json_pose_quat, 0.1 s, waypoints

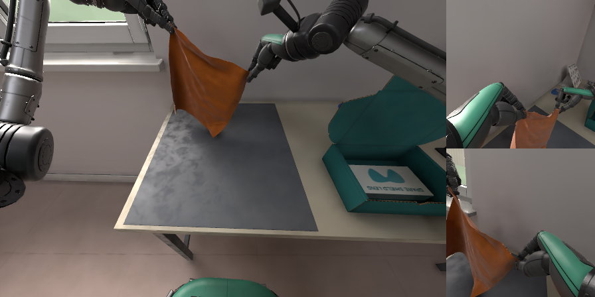R 636 -42 214, 23 44 -87, 96 2 27, 0, tips 14 38 126, 17 51 125, 6 45 63, -10 43 56, -22 41 51. L 659 162 317, -10 -71 -69, -88 39 -28, 0, tips 13 -43 125, 17 -52 126, 7 -45 63, -10 -43 56, -22 -41 51. Base. Head 3 34. Camera 190 5 396, 67 5 -74, 6 -100 -1
{"right": {"position": [0.636, -0.042, 0.214], "rotation": [0.068, -0.654, -0.711, -0.250], "gripper": 0.000, "thumb": [0.014, 0.038, 0.126], "index": [0.017, 0.051, 0.125], "middle": [0.006, 0.045, 0.063], "ring": [-0.010, 0.043, 0.056], "little": [-0.022, 0.041, 0.051]}, "left": {"position": [0.659, 0.162, 0.317], "rotation": [0.241, 0.455, -0.799, 0.310], "gripper": 0.000, "thumb": [0.013, -0.043, 0.125], "index": [0.017, -0.052, 0.126], "middle": [0.007, -0.045, 0.063], "ring": [-0.010, -0.043, 0.056], "little": [-0.022, -0.041, 0.051]}, "base": [0.000, 0.000, 0.000], "head": [0.058, 0.594]}

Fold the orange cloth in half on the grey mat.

{"right": {"position": [0.666, -0.043, 0.238], "rotation": [0.038, -0.609, -0.759, -0.227], "thumb": [0.018, 0.069, 0.112], "index": [0.022, 0.024, 0.112], "middle": [0.006, 0.044, 0.063], "little": [-0.021, 0.041, 0.051]}, "left": {"position": [0.677, 0.173, 0.308], "rotation": [0.241, 0.453, -0.798, 0.315], "thumb": [0.019, -0.071, 0.113], "index": [0.022, -0.023, 0.111], "little": [-0.021, -0.041, 0.052]}, "head": [0.077, 0.589]}
